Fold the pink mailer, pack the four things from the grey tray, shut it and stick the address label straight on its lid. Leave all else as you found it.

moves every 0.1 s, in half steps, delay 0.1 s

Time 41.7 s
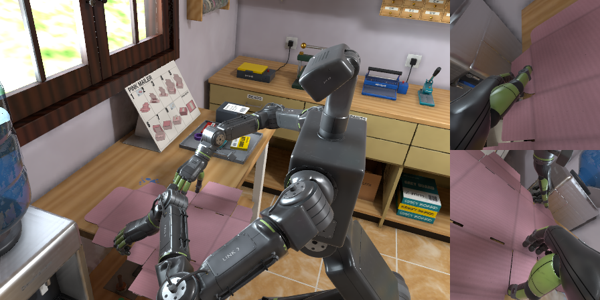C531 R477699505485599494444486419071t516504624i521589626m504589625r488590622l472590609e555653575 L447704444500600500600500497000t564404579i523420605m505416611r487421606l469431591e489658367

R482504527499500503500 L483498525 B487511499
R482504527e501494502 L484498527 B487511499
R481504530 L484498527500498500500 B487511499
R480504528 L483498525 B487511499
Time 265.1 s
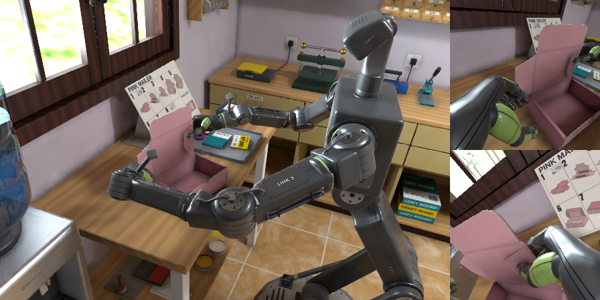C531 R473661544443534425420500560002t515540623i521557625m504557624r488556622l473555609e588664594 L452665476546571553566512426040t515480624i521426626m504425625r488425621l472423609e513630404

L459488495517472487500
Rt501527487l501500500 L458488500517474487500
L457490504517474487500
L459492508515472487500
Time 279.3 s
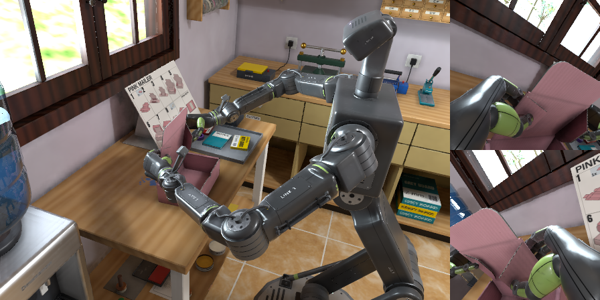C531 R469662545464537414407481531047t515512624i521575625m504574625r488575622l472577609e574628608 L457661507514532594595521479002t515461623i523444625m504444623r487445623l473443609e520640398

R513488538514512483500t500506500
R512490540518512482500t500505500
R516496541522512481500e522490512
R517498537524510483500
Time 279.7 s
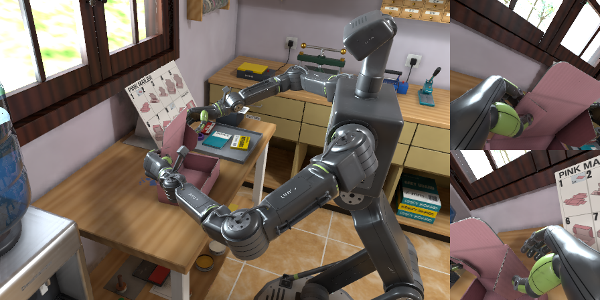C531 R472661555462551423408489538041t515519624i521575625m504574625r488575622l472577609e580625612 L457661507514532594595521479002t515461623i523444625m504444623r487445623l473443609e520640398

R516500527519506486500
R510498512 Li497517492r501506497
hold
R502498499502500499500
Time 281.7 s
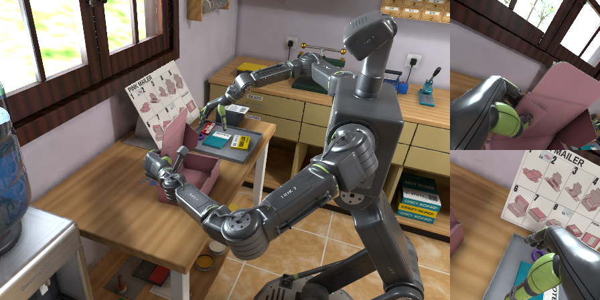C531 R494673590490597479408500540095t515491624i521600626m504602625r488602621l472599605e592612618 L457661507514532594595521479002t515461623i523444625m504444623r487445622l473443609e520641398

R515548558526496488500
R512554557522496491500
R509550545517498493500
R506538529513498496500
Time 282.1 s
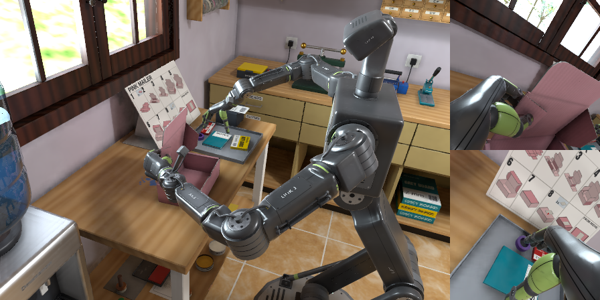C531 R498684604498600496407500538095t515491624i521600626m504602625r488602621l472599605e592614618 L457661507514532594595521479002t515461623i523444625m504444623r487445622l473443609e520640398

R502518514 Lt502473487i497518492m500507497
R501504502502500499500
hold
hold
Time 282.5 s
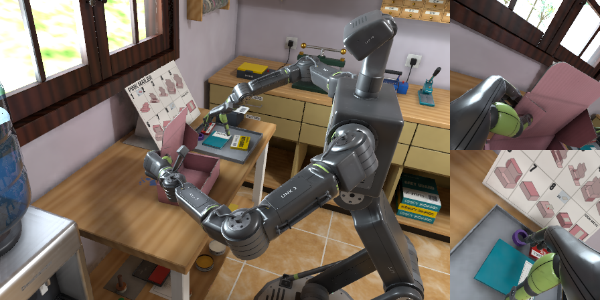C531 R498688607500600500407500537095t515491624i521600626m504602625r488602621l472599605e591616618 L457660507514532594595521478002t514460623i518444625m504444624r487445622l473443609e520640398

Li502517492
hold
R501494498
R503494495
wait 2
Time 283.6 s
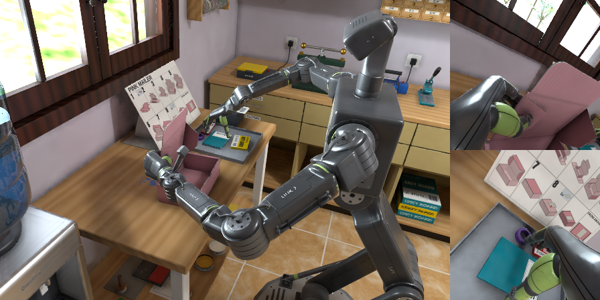C531 R498692606500600500407500537095t515491624i521600626m504602625r488602621l472599605e590617617 L457661507514532594595521478002t514460623i518444625m504444624r487445622l473443609e520640399

R504528499
R501516498
R501508498
R500504500
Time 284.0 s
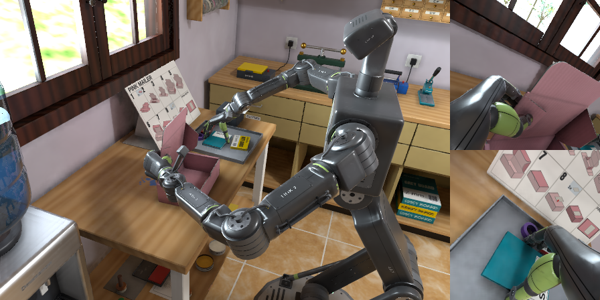C531 R498698606500600500407500537095t515491624i521600626m504602625r488602621l472599605e589620617 L457661507514532594595521478002t514460623i518444625m504444624r487445622l473443609e520640399

hold
hold
Rm500501500
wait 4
Rt500505500i500499499m500495500r500494500l500483504
hold
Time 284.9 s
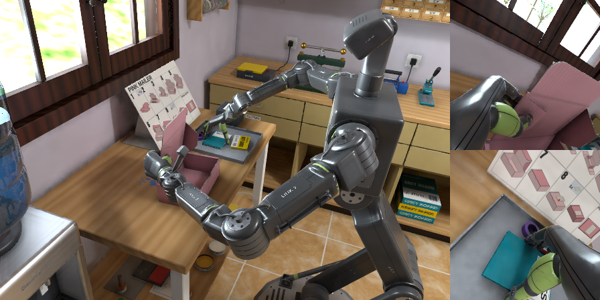C531 R498699606500600500407500537095t515491624i521600626m504602625r488602621l472599605e589620616 L457661507514532594595521478002t514460623i518444625m504444624r487445622l473443609e520640399

Rt500505500i500502499m500495500r500495500l500487503
Rt500499500i500505498m500495500r500494500l500492501 Lt502474487
Rm500495500l500493500
Rm500495500r500500501
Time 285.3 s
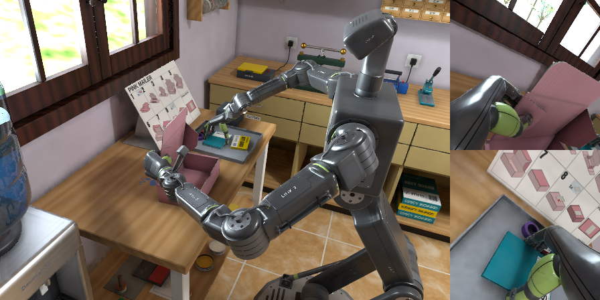C531 R498699606500600500407500537089t515494624i521599626m504597625r488596621l472581609e589620616 L457661507514532594595521478002t514460623i518444625m504444624r487445622l473443609e520640399

Rm500495500r500502500l500495500
Rt500507501i500503499m500499500r500499500l500511501
Rt500516502i500499500m500497500r500499500l500520498
R501494498t500523503i500495501m500495500r500497500
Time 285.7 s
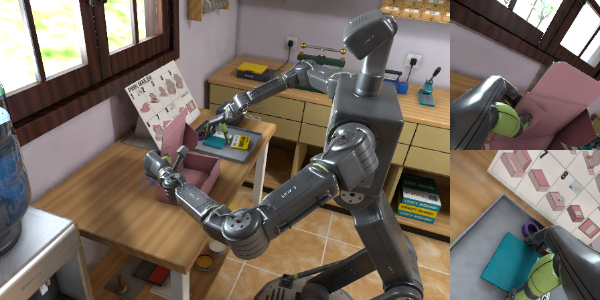C531 R498699606500600501407500537089t516492624i521599626m504594625r488595622l472578610e589620616 L457661507514532594595521478002t514460623i518444625m503444624r487445622l473443609e520640399

R499486498t499522502i500494501m500492500r500496500
R499472498m500491500
R499460498
R509448487500498500500r500496501
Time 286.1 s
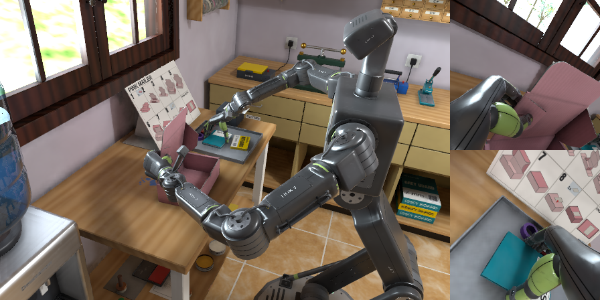C531 R498697606500600500407500537086t516495625i521597627m504595625r487595621l472595607e589619617 L457661507514532594595521478002t514460623i518444625m503444624r487445622l473443609e520640399

R525442472500496500500t499522502
R526450469500494500500
R516474483
Lt501475488m501508496
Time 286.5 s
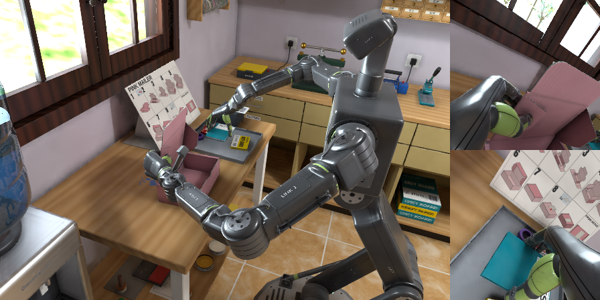C531 R501686602500600501406499535086t516495625i520596627m504595625r487595622l472595607e594615618 L457661507514532594595521478002t514460623i518444625m503444624r487445622l473443609e520640399

hold
hold
R501498498
R505496494t498522502i500496501r501497500
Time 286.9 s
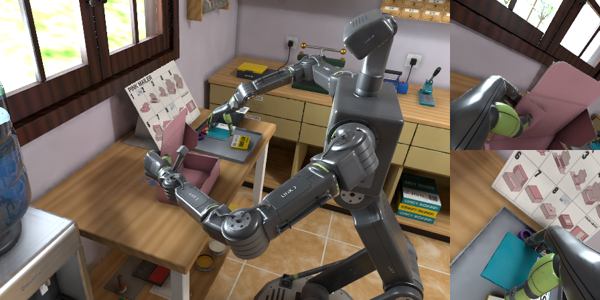C531 R502686601500600500406500534086t516495625i520596627m504595625r487595622l472595607e594615619 L457661507514532594595521479002t514460623i518444625m504444624r487445622l473443609e520640399

R512486484e502490501
R522478469500498500500
R529470448501496502500
R532470432500494500500
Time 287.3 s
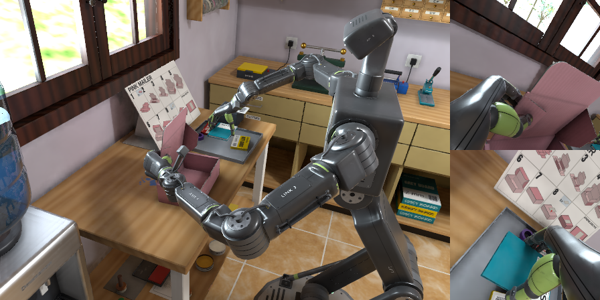C531 R504683598500600500406500534086t515495625i520597627m504595625r488595622l472595607e596614619 L457661507514532594595521478002t514460623i518444625m504444624r487445622l473443609e520640399

R523472420500490500500
R511478416501490502500
R503482410501490502500e457496490
R497484405501488502500
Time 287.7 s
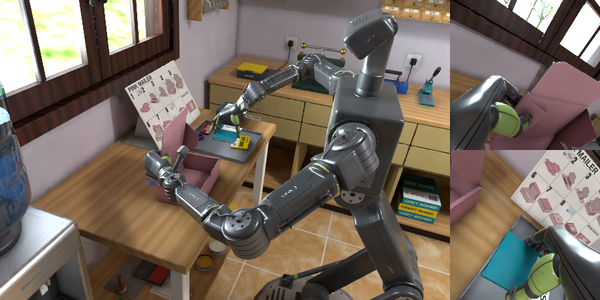C531 R509678582499600501404498528086t515495625i520597627m504595625r488595622l472595607e595613619 L457661507514532594595521478002t514460623i518444625m504444624r487445622l473443609e520640399

R492488402501488502500
R490492403501488502500
R487494406501488502500e425502466
R481494408501490502500
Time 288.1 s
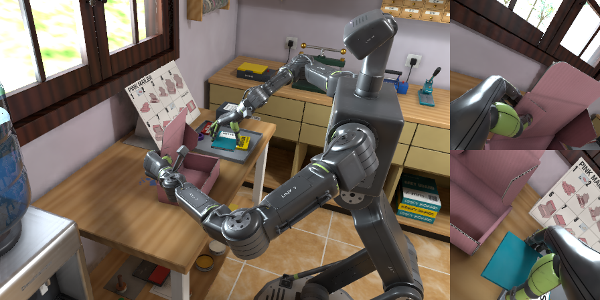C531 R507676562497600501402497520086t515495625i520597627m504595625r488595622l472595607e582614615 L457661507514532594595521478002t514460623i518444625m504444624r487445622l473443609e520640399

R475496407
R473498408500500500500
R471494408501502502500e419506436
R472494410501504502500
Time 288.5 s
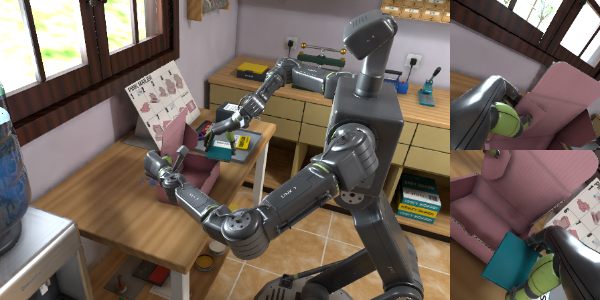C531 R502675542496600501401496516086t515495625i520597627m504595625r488595622l472595607e565616604 L457661507514532594595521478002t514460623i518444625m504444624r487445622l473443609e520640399

R470496419501504502500
R469500430499506502500e446506437
R459500445499508504500
R446500459501508504500
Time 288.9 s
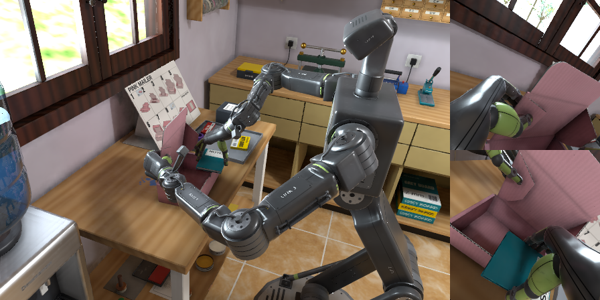C531 R495675524495600501402495519086t515495625i520597627m504595625r488595622l472595607e550617590 L457661507514532594595521478002t514460623i518444625m504444624r487445622l473443609e520640399

R442504473501510502500
R446506487501510502500
R456512498501506502500
R464518504498504501500
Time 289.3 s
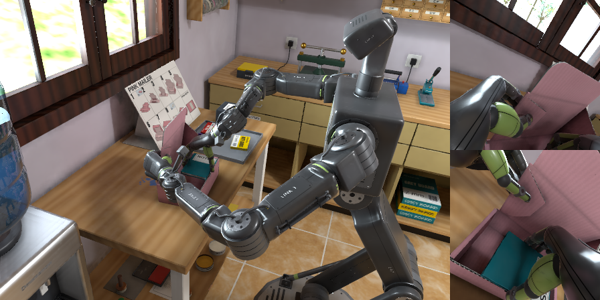C531 R483677517494600502404494526085t515495625i520597627m504595625r488595622l472595607e543619579 L457661507514532594595521478002t514460623i518444625m504444624r487445622l473443609e520640399

R477520507
R487518506500502500500e495504491
hold
R501500502500500500500
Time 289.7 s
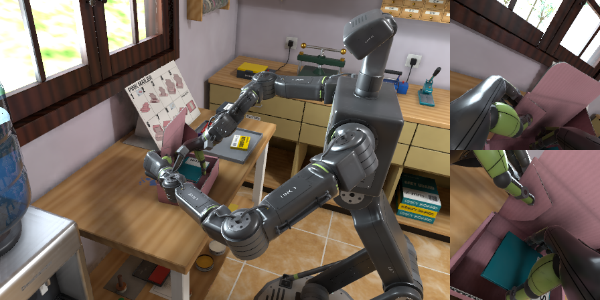C531 R477681518494600502404494528085t515495625i520597627m504595625r488595622l472595607e542621576 L457661507514532594595521478002t514460623i518444625m504444624r487445622l473443609e520640399

hold
Rt499520502m501491500r499496500
hold
hold
R503498503
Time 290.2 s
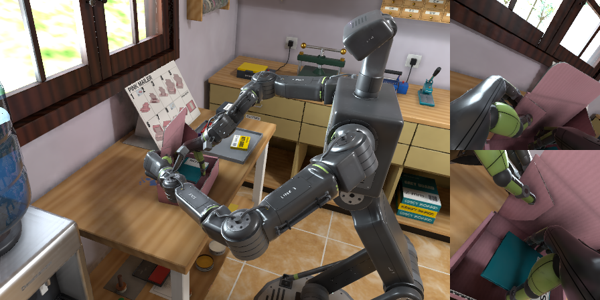C531 R477681518495600502404494528086t515495625i520597627m504595625r487595622l472595607e542620576 L457661507514532594595521478002t514460623i518444625m504444624r487445622l473443609e520641399

hold
hold
hold
R501522502499500496500
R498546501498500494500
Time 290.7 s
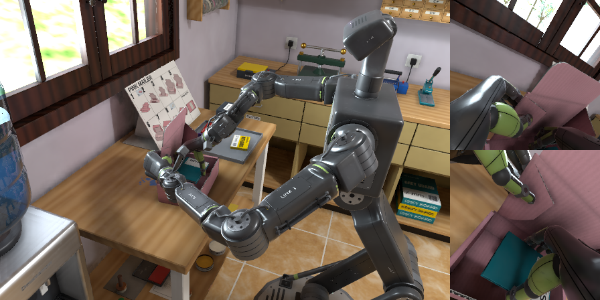C531 R477682518495600502404494528086t515495625i520597627m504595625r487595622l472595607e542621576 L457661507514532594595521478002t514460623i518444625m504444624r487445622l473443609e520641399

R500560500498500494500
R502558499499500496500
R502548501499500498500
R502532501499500498500
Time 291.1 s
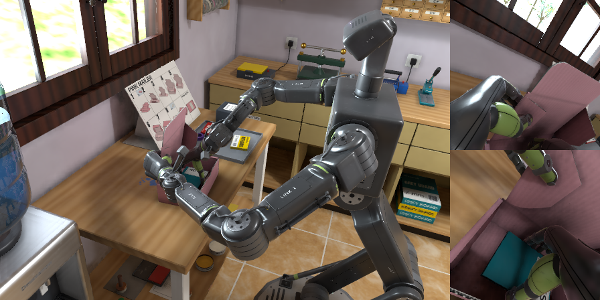C531 R476693518499600501404499528086t515495625i520597627m504595625r487595622l472595607e542627574 L457661507514532594595521478002t514460623i518444625m504444624r487445622l473443609e520641399

R501520502e498506492
R500512500
Lt500475488
hold
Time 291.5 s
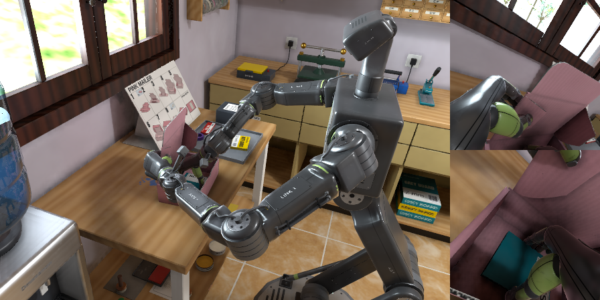C531 R476699518500600501404500528086t515495625i520597627m504595625r487595622l472595607e542630573 L457661507514532594595521478002t514460623i518444625m504444624r487445622l473443609e520641398

hold
Rt499510501i500498500m500496500r500498500
Rt499500500i500501500m500499500r500500501
R502498501t500498500i500502500m500502500r500502500l500502499
Rt500497500m500504500r500504500l500503498
hold
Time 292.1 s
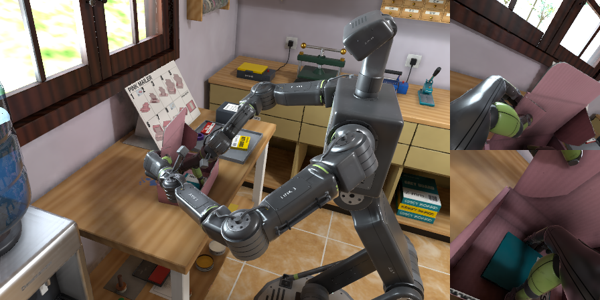C531 R476699518500600501404500528090t515492624i520598627m504597626r487596622l473595607e542630572 L457661507514532594595521478002t514460623i518444625m504444624r487445622l473443609e520641398

hold
Ri500501500m500505500r500506500l499506497
Rt500499500i500503499
Ri500503499l499506497
Ri500503499l499506497
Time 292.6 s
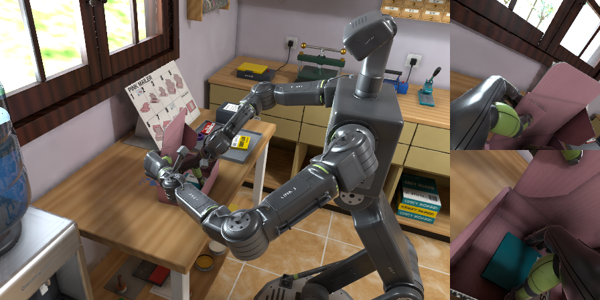C531 R476699518500600501404500528095t515491624i521600626m504603626r487603622l473597606e542630573 L457661507514532594595521478002t514460623i518444625m504444624r487445622l473443609e520641398

R502484499
R502460499501500502500
R502442501501500504500
R505436503502500506500
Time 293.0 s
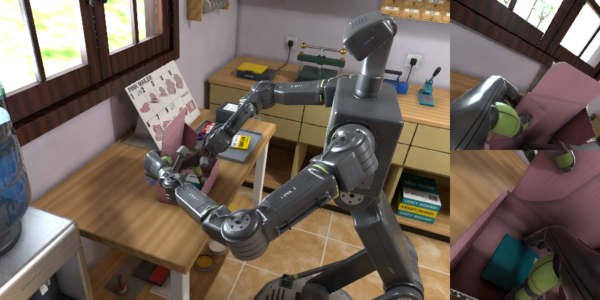C531 R476696518499600501404499528096t515490624i521601626m504603626r487604622l472601604e542628573 L457661507514532594595521478002t514460623i518444625m504444624r487445622l473443609e520641398

R511436501502500506500e500466513
R516442497502500506500
R527450498502496506500
R548462501501494504500
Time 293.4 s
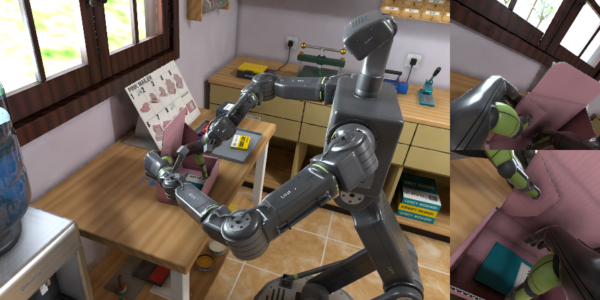C531 R478683518495600502404494528096t515490624i521601626m504603626r487604622l472601604e542621576 L457661507514532594595521478002t514460623i518444625m504444624r487445622l473443609e520640399

R547474503
R526490503500498500500
hold
R502500501
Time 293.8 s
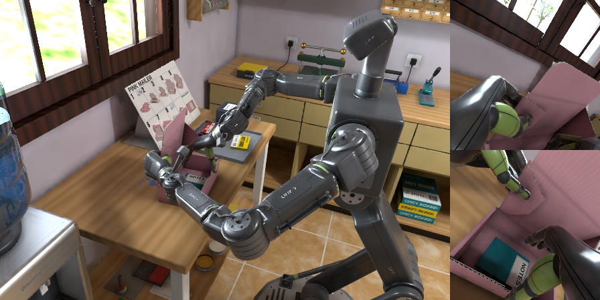C531 R485677518493600503404492525096t515490624i521601626m504603626r487604622l472601604e544619580 L457661507514532594595521478002t514460623i518444625m504444624r487445622l473443609e520640399

hold
R512498507500498500500t500506501i500498500m500496500r501495500l500497502e505492509
R532496518500496500500i500498500
R554496534499494498500i501500499m500496500r500495500
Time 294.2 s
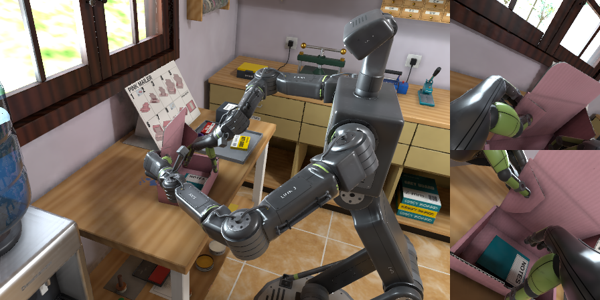C531 R487677519493600503403493524091t515494625i520598627m504601626r488601622l472600605e545619581 L457661507514532594595521478002t514460623i518444625m504444624r487445622l473443609e520640399

R570498553499490496500m500497500
R566496568499490496500e560490576
R553494580499492498500t500499500i500507498m500501500l500502499
R539494591499496498500t500505501i500505499m500499500
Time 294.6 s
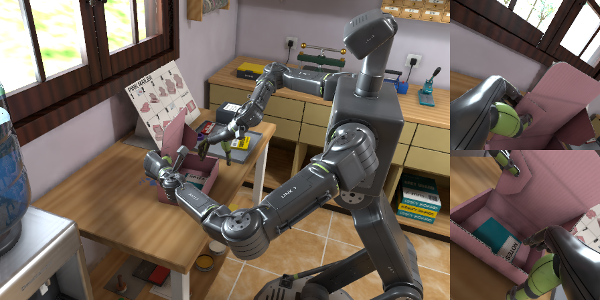C531 R500677531494600502402494518085t515496625i521595627m504598626r487598622l472598606e554617594 L457661507514532594595521479002t514460623i518444625m504444624r487445622l473443609e520640399

R534500596499496498500t500500499m500499500l500499500e585484571
R535504598499496498500i500501499m500499500
R537504598499498496500t500498499i500500499l500499500
R534508596t500499500i500498499
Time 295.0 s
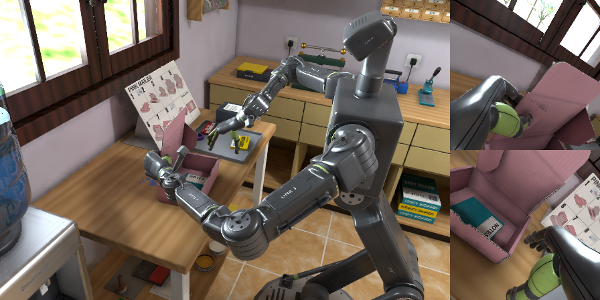C531 R508677552496600501401495515086t515497624i521598626m504597626r487598622l473598605e572615610 L457661507514532594595521478002t514460623i518444625m504444624r487445622l473443609e520641398

R532516595499500498500l500498501
R533518592499500498500e587494527
R536516594501502496500 Lr500505498
R536518594
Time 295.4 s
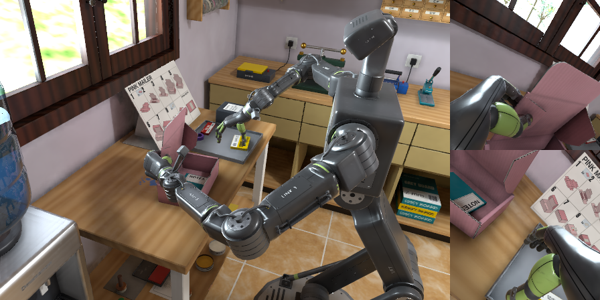C531 R515680572497600501401497515086t515496624i521597625m504597626r487598622l473596606e593614618 L457660507514532594595521479002t514460623i518444625m504444624r487445622l473443609e520640399

R532522595
R527524594499500498500
R527530592
R524530581
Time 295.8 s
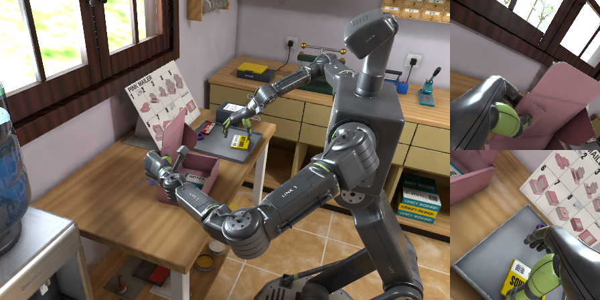C531 R521686593500600500401499516086t515496624i521597625m504597626r487598622l473596606e609613621 L457660507514532594595521479002t514460623i518444625m504444624r486445622l473443609e520640399

R519526559500502500500
R512516534
R506506513
hold
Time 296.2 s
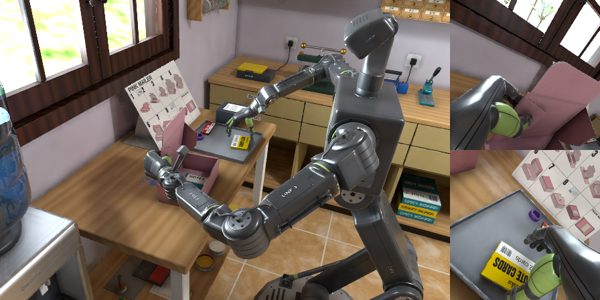C531 R525691604500600500401500516086t515496624i521597625m504597626r487598622l473596606e616613621 L457660507514532594595521479002t514460623i518444625m504444624r486445622l473443609e520640399

hold
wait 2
R498496494
hold
hold
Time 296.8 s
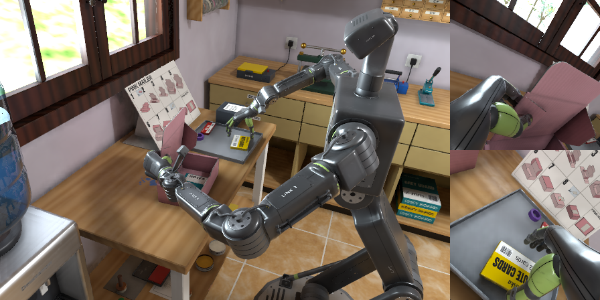C531 R524691604500600500401500516086t515496624i521597625m504597626r487598622l473596606e616613621 L457660507514532594595521479002t514460623i518444625m504444624r486445622l473443609e520640399

hold
R501514498
R501530498
R502532499
